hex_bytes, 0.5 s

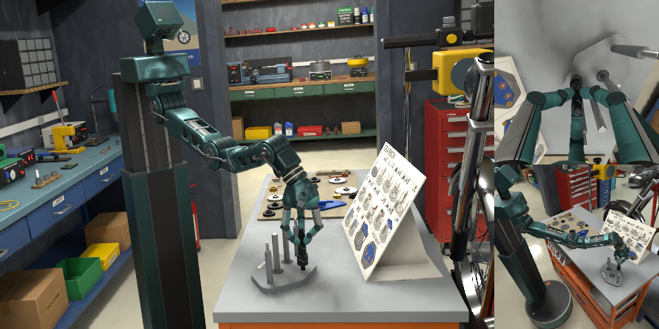R 97 525 1287, -3 100 2, -82 -4 57, 10, tips 0 -13 151, 12 7 151, -11 7 151. Base. Camera 633, -2 24 97, 100 9 0

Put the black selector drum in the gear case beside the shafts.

80B80181F800800800F2E800800800800800800800800800800800800
